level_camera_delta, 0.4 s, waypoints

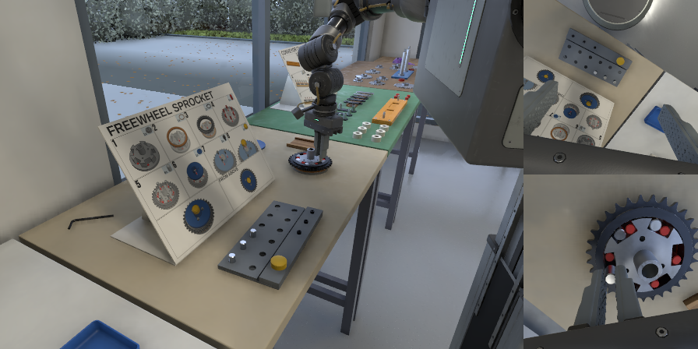R 174 417 960, 0 100 0, -58 0 82, 12. L 90 14 565, 0 100 0, -19 0 -98, 110. Base. Camera 1358, 0 45 89, 100 0 0

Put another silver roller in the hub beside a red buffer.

R500506499500500501488 L501499500500500500500 B500500500
